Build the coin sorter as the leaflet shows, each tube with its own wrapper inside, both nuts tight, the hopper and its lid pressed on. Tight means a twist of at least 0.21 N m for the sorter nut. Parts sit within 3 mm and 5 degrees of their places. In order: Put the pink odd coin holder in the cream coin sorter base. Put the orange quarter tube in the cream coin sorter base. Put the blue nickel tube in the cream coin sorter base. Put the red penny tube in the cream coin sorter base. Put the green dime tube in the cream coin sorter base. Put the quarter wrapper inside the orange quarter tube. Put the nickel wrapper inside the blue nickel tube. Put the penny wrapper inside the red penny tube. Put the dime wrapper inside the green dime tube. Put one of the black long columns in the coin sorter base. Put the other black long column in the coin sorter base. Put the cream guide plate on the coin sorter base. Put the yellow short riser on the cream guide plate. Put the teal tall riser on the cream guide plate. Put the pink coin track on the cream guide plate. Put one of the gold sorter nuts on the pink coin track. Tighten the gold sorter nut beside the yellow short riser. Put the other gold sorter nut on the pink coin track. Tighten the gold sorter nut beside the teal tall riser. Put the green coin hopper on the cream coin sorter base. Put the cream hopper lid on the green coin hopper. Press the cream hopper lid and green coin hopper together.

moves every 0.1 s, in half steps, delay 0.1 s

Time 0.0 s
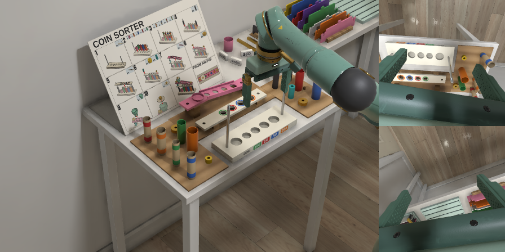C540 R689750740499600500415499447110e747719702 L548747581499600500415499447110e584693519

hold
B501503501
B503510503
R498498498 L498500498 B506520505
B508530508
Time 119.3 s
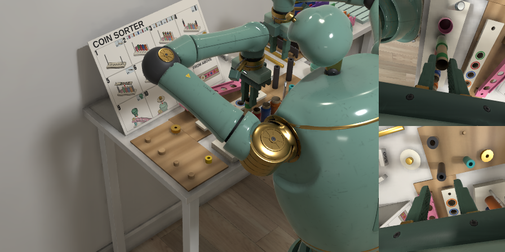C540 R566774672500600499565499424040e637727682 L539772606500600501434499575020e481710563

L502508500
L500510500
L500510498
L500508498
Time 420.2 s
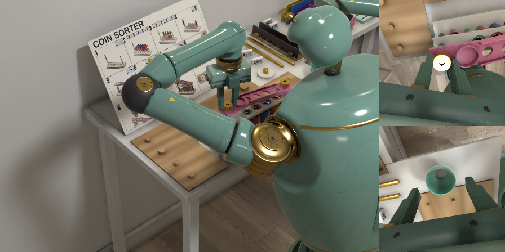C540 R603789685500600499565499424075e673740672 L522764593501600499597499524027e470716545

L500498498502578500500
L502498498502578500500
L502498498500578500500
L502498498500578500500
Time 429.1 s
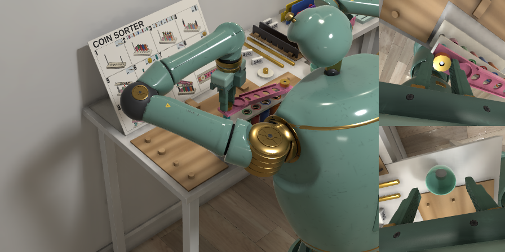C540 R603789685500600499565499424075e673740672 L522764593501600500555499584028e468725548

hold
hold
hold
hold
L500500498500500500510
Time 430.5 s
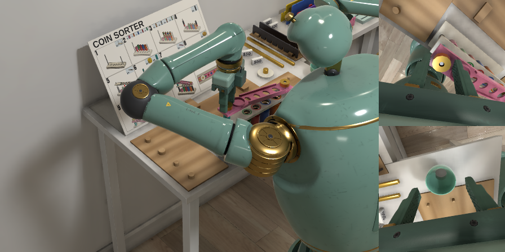C540 R603789685500600499565499424075e673740672 L522764593500600501543499590038e469722547

L500500500500410500500
L500498500500410500500
L500498500500410500500
L500498498500408500500
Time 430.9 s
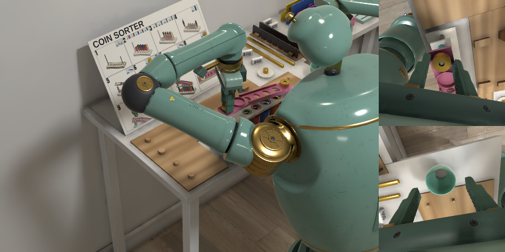C540 R603789685500600499565499424075e673740672 L523764593500600501478499598038e471714544

L502498498500408500500
L502498498500410500500
L500498500500410500500
L500498500502410500500
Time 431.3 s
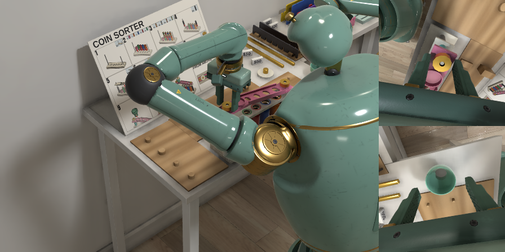C540 R603789685500600499565499424075e673740672 L524764593499600500415499553038e474706540

L500498500500410500500
L500498498500414500500
L500498498500430500500
L502500498500450500500
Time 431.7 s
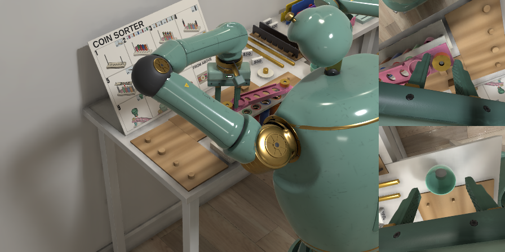C540 R603789685500600499565499424075e673740672 L524764593499600500400499496038e478698538

L502500500500472500500
L500500500500490500500
hold
hold
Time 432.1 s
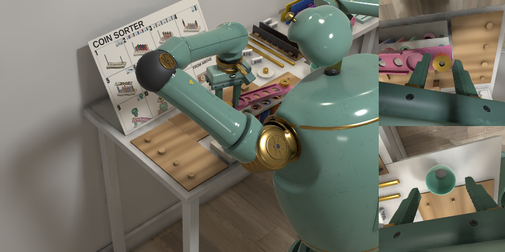C540 R603789685500600499565499424075e673740672 L524764594499600499407499464038e480695537

hold
L500498500500500500497
L500498498500500500496
L502498498500500500508
L502500500502500500497
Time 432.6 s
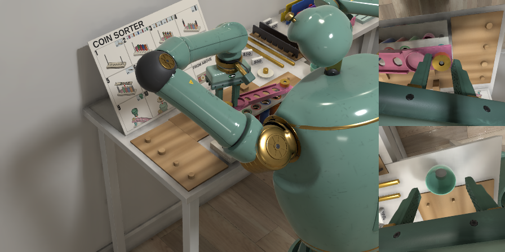C540 R603789685500600499565499424075e673740672 L523764594499600499407499464034e480695537

L500500500
hold
L502498498500500500497
hold
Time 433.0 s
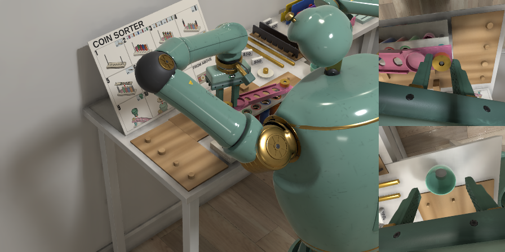C540 R603789685500600499565499424075e674740672 L524764594500600500407500464031e480695536

hold
hold
L500498498498506502500
L500498498498516500500
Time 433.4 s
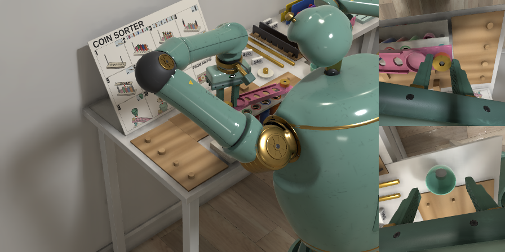C540 R603789685500600499565499424075e673740672 L524764594499600500407499464029e480695536

L500500498500532500500
L500500498500548500500
L500500498500558500500
L500500500500562500497
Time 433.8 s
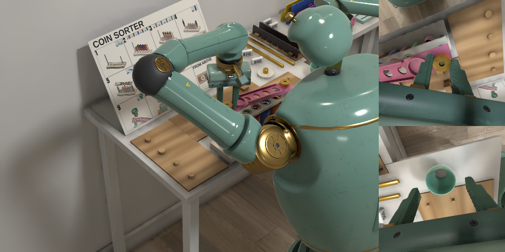C540 R603789685500600499565500424075e674740672 L524764593499600500401499486028e478698537

L500500500500564500500
L500500500500564500500
L500500500500562500500
L500500500500562500500
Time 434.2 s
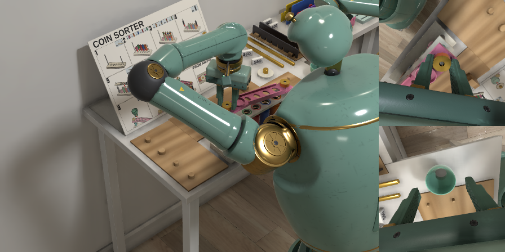C540 R603789685500600499565499424075e673740672 L524764593499600500408499539028e475703539

L502500500500562500500
L502500498500562500500
L500500498500554500508
L500500498500538500500
